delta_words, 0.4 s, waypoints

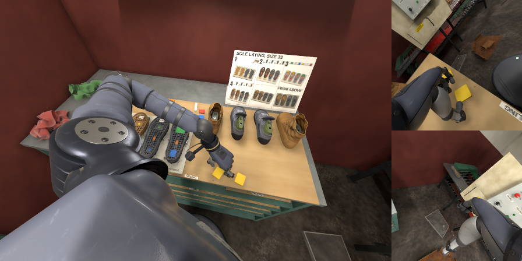R 561 277 -105, 0 100 0, 94 0 34, 96, tips 15 -12 123, 21 106 124, 4 106 125, -13 107 122, -28 104 102. L 99 604 234, 0 100 0, -80 0 60, 30, tips 15 -16 107, 16 -78 107, 6 -43 74, -10 -40 66, -21 -39 60. Base. Head 45 53. Camera 641, 0 80 60, 100 0 0

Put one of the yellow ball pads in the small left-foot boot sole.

R right 0t500500500 L right 2 down 29 near 1 tipaway 0 close 1t500500500i500500500m500500499r500500499l500500500 B500500500
